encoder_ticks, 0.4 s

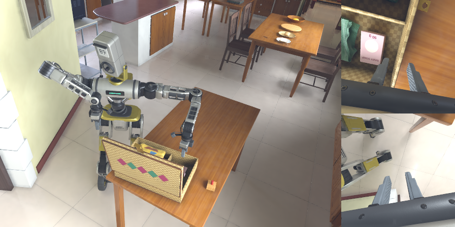R joints 140 24 -123 137 -61 55 0, 255 -87 200, 0 0 -100, 100 0 0, 32. L joints 71 90 -79 105 -92 82 -97, 352 464 105, 0 0 -100, -92 38 0, 40. Torso joints 386. Base. Camera 1526 287 1287, -80 4 -60, 0 100 8
3637,2326,650,3612,1359,2677,2053,32,2853,3067,1146,3240,997,2979,942,40,386,0,0,2048

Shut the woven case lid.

3637,2325,650,3611,1359,2677,2053,32,2825,3056,1128,3232,982,2935,947,40,386,0,0,2048
